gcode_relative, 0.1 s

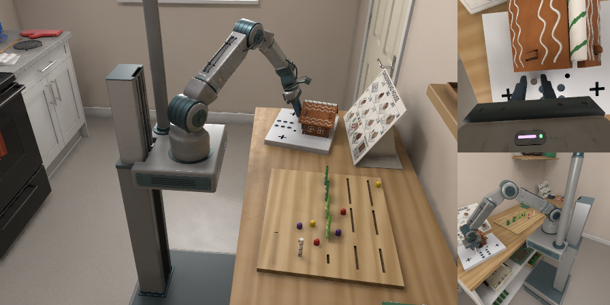R 477 476 76, 36 -9 -93, -23 -97 1, 28. Base. Camera 359 -1272 984, -10 83 -55, 99 11 -1

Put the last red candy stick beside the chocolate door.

G91 G1 X-3.1 Y0.9 Z9.4
